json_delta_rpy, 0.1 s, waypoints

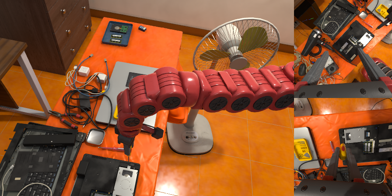R 668 -121 192, 0 0 -100, 17 99 0, 18. L 711 160 399, 33 -29 -90, -65 -76 1, 80. Camera 595 193 902, 6 -60 -80, -98 -20 7

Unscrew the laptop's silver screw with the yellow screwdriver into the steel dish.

{"right": {"position": {"x": -1.7, "y": 0.4, "z": -5.3}, "rotation": {"roll": -0.1, "pitch": -0.3, "yaw": -55.8}, "grip": 0.01}, "left": {"position": {"x": -0.6, "y": 0.3, "z": 0.5}, "rotation": {"roll": 0.0, "pitch": -0.1, "yaw": 0.0}}}
